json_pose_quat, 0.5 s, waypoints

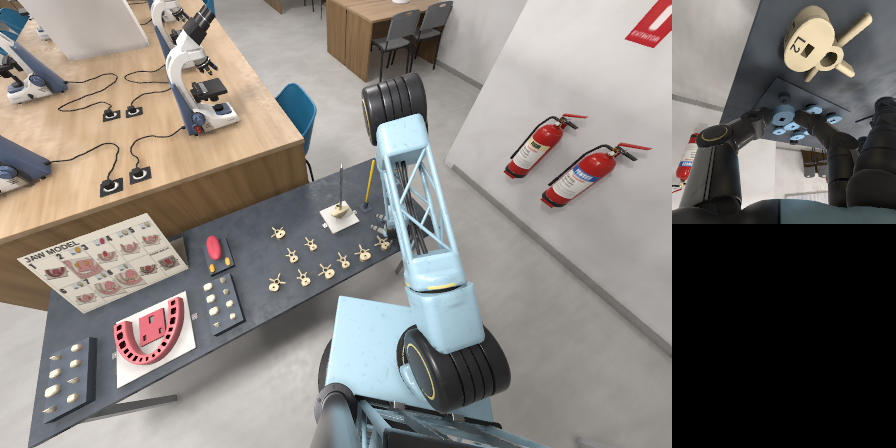R 615 11 50, 49 -17 -86, 38 93 3, 25, tips 0 -27 175, 30 118 162, 0 22 177, -30 118 162. Camera 9 215 998, 54 9 -84, 16 -99 0
{"arm": {"position": [0.615, 0.011, 0.050], "rotation": [0.265, 0.189, 0.945, -0.037], "gripper": 0.025, "thumb": [0.000, -0.027, 0.175], "index": [0.030, 0.118, 0.162], "middle": [0.000, 0.022, 0.177], "ring": [-0.030, 0.118, 0.162]}}

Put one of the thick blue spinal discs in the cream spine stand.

{"arm": {"position": [0.616, 0.012, 0.090], "rotation": [0.264, 0.184, 0.946, -0.036], "gripper": 0.011, "thumb": [0.000, -0.014, 0.171], "index": [0.030, 0.103, 0.173], "middle": [0.000, 0.003, 0.170], "ring": [-0.030, 0.103, 0.173]}}
